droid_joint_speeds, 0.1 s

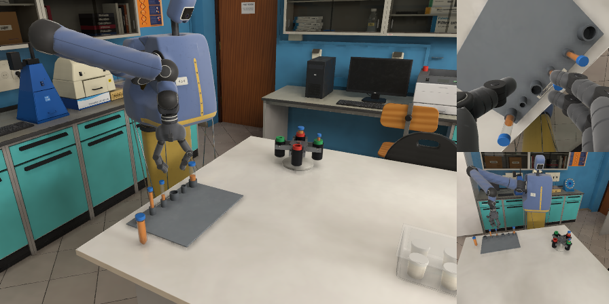R joints 132 58 -138 120 -71 13 -89, 630 -424 1102, 0 0 -100, -58 -81 0, 44, tips 0 -34 176, 15 32 178, -15 33 178. Torso joints 788. Base. Camera 1724 -1063 1666, -71 59 -38, 65 76 -2

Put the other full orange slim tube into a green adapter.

[-0.12, 0.49, 0.05, -0.08, -0.21, -0.23, -0.48, 0.71, 0.000, 0.000, 0.000, 0.000, 0.000, 0.000, 0.000, 0.000, 0.000, 0.033, 0.000, 0.000, 0.00]
